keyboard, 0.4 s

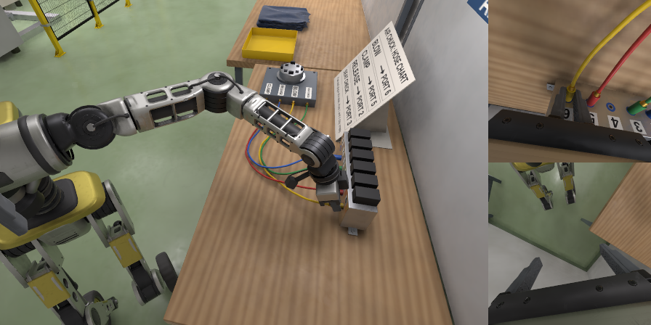R -318 273 118, 0 100 0, 85 0 53, 110. L 240 607 387, 41 91 -9, 20 0 98, 15. Base. Camera 665, -1 75 66, 100 1 0

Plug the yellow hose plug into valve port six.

L> a1 z15
